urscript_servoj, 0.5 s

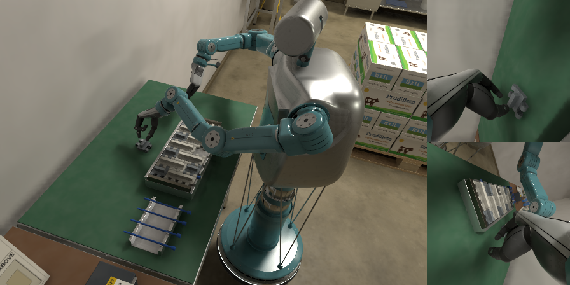R joints 37 72 -35 119 94 -55 -66, 442 -269 124, 42 0 -91, 0 100 0, 11, tips 16 29 124, 15 65 126, 6 44 74. L joints 62 -14 -61 55 -2 -80 27, 601 -43 57, 18 47 -86, -93 37 0, 10, tips 15 -29 124, 15 -65 125, 6 -44 74. Torso joints 314. Base. Camera 370 902 911, -4 -74 -67, -100 -2 8
servoj([0.6509, 1.2641, -0.6107, 2.0795, 1.6468, -0.9534, -1.1515]) # right
rq_move(226) # right
set_thumb([0.016, 0.029, 0.124]) # right
set_index([0.015, 0.065, 0.126]) # right
set_middle([0.006, 0.044, 0.074]) # right
servoj([1.0891, -0.2517, -1.0612, 0.9587, -0.0421, -1.3976, 0.4629]) # left
rq_move(228) # left
set_thumb([0.015, -0.029, 0.124]) # left
set_index([0.015, -0.065, 0.125]) # left
set_middle([0.006, -0.044, 0.074]) # left
set_torso([0.314])
set_base([0.000, 0.000, 0.0000])

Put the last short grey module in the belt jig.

servoj([0.6490, 1.2637, -0.6112, 2.0781, 1.6474, -0.9516, -1.1540]) # right
set_thumb([0.015, 0.028, 0.124]) # right
set_index([0.015, 0.065, 0.125]) # right
set_middle([0.006, 0.044, 0.073]) # right
servoj([1.0909, -0.2557, -1.0645, 0.9417, -0.0451, -1.3859, 0.4815]) # left
rq_move(227) # left
set_thumb([0.015, -0.030, 0.124]) # left
set_base([0.000, 0.000, 0.0001])
